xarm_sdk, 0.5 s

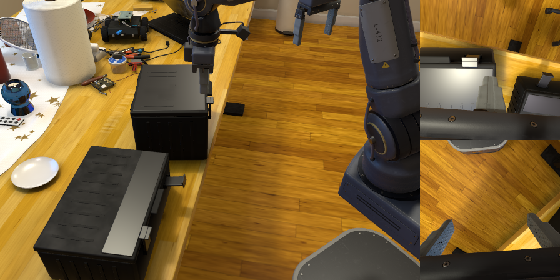R 441 60 291, 0 0 -100, 0 100 0, 110. L 454 410 235, 0 1 -100, -80 60 0, 0. Camera -200 841 728, 63 -43 -64, -56 -83 1
right.set_servo_cartesian([441.4, 59.8, 291.0, -179.9, -0.1, -180.0])
right.set_gripper_position(850)
left.set_servo_cartesian([453.8, 410.3, 234.7, 179.8, 0.2, -127.2])
left.set_gripper_position(0)

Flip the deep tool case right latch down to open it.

right.set_servo_cartesian([441.4, 59.7, 291.0, -180.0, -0.1, -180.0])
left.set_servo_cartesian([542.2, 334.9, 254.9, 180.1, 0.0, -124.8])
